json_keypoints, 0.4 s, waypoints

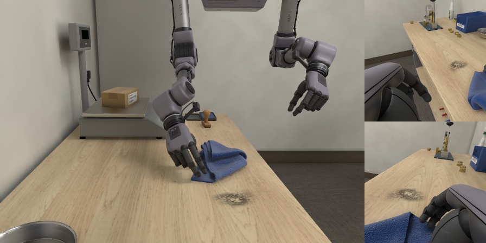R 524 -97 24, 8 51 -86, 99 2 11, 41, tips 15 19 124, 23 75 125, 5 75 126, -11 40 66, -27 38 60. L 361 190 163, 1 -50 -87, -99 -13 6, 24, tips 15 -19 124, 23 -74 126, 5 -43 75, -11 -40 66, -27 -38 60. Base. Camera 1278 -88 367, -96 -8 -27, -9 100 2
{"right": {"points": [514.5, -157.8, 127.0, 493.6, -97.6, 20.9, 554.6, -96.2, 27.4], "thumb": [15.2, 18.7, 124.4], "index": [23.0, 74.9, 125.4], "middle": [5.0, 75.2, 125.5], "ring": [-11.3, 39.9, 66.2], "little": [-27.1, 37.8, 59.7]}, "left": {"points": [360.2, 249.7, 266.7, 339.5, 187.2, 164.0, 383.4, 192.8, 161.3], "thumb": [14.9, -19.2, 124.3], "index": [22.9, -73.8, 125.9], "middle": [5.0, -43.1, 74.5], "ring": [-11.3, -40.1, 66.2], "little": [-27.1, -37.8, 59.9]}, "base": [0.0, 0.0, 0.000]}

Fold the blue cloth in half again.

{"right": {"points": [513.2, -158.3, 120.6, 493.5, -97.6, 14.5, 554.4, -96.3, 21.6], "thumb": [15.2, 18.8, 124.4], "index": [23.1, 75.3, 125.4], "middle": [5.0, 75.1, 125.5], "ring": [-11.5, 39.8, 66.3], "little": [-26.7, 37.8, 59.0]}, "left": {"points": [360.2, 249.7, 266.8, 339.6, 187.2, 164.0, 383.2, 192.9, 161.3], "thumb": [15.0, -19.4, 124.3], "index": [22.5, -73.4, 125.9], "middle": [5.0, -43.1, 74.6], "ring": [-11.5, -40.0, 65.8], "little": [-27.2, -37.8, 60.0]}, "base": [0.1, 0.2, 0.000]}
